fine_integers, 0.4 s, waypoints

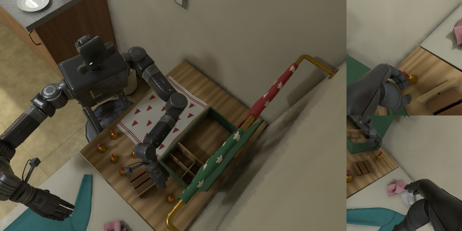R 520 -381 1063, 0 0 -100, 85 52 0, 96, tips 15 -12 123, 21 106 124, 4 106 125, -13 107 122, -28 104 102. L 638 -3 896, 2 1 -100, -99 -10 -2, 16, tips 15 -31 125, 24 -63 126, 6 -62 125, -10 -40 66, -22 -39 60. Base. Camera 784 -98 2052, -32 28 -91, 54 84 7
51988,-38105,106277,15394,27382,-2,9600,1499,-1202,12307,2110,10571,12422,396,10627,12528,-1254,10678,12159,-2816,10442,10219,63827,-270,89576,-23138,20966,-172,1595,1519,-3147,12461,2380,-6266,12572,581,-6217,12473,-987,-4005,6576,-2155,-3935,5962,0,0,0

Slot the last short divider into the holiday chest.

51988,-38138,106222,15395,27379,21,9600,1493,-1193,12310,2112,10562,12425,393,10616,12531,-1256,10666,12164,-2816,10434,10224,63104,-8455,85295,-22912,21487,-23,1534,1490,-3174,12413,2379,-6272,12570,578,-6156,12471,-991,-4009,6591,-2126,-3930,5876,1,0,0
